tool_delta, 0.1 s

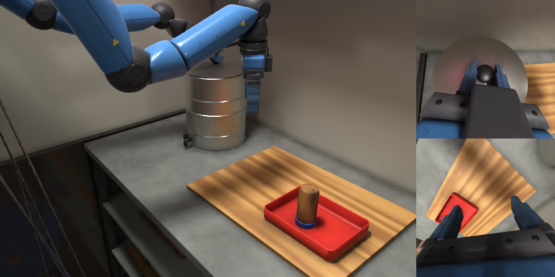R 101 352 900, 0 100 0, 4 0 100, 92. L 17 321 1214, 70 64 32, 41 0 -91, 33. Base. Camera 614, -1 45 89, 100 2 0

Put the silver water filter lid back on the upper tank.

R500500500 L497500502500500500468 B500500500
